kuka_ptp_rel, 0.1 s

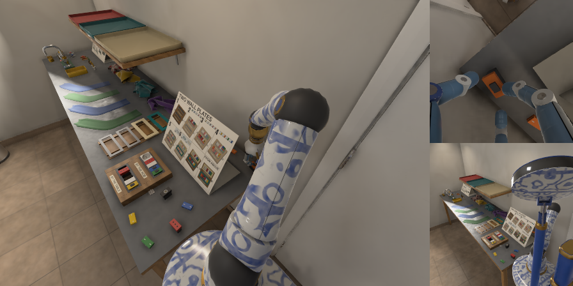R joints 75 37 28 105 -28 43 -53, 330 -386 65, -1 -6 -100, 93 37 -3, 46, tips 0 -41 147, 9 5 146, -36 20 147. Torso joints 476. Base. Head -39 45. Camera 4 100 743, 55 -44 -70, -63 -78 0

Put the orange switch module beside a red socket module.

PTP_REL {A1 -0.31, A2 0.63, A3 -0.49, A4 0.21, A5 -0.44, A6 -0.87, A7 0.35}
